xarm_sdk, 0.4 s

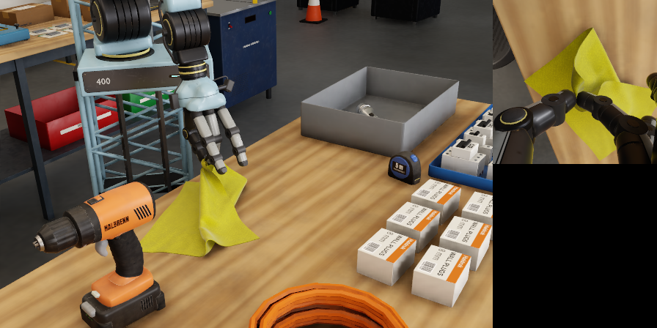R 498 180 97, 13 7 -99, 85 50 15, 0, tips 0 -11 175, 30 95 177, 0 11 178, -30 101 174. Camera 1695 116 641, -89 12 -43, 14 99 -3
arm.set_servo_cartesian([498.3, 179.9, 97.1, 171.5, 0.0, 120.3])
arm.set_gripper_position(0)
arm.move_thumb(0.0, -10.5, 175.2)
arm.move_index(30.3, 94.6, 176.6)
arm.move_middle(0.0, 11.1, 178.3)
arm.move_ring(-30.3, 101.4, 174.3)

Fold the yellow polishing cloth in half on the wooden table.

arm.set_servo_cartesian([485.1, 160.3, 53.1, 172.0, 0.0, 123.0])
arm.move_thumb(0.0, 7.2, 167.0)
arm.move_index(30.3, 94.5, 176.7)
arm.move_middle(0.0, -17.7, 163.0)
arm.move_ring(-30.3, 108.3, 169.5)
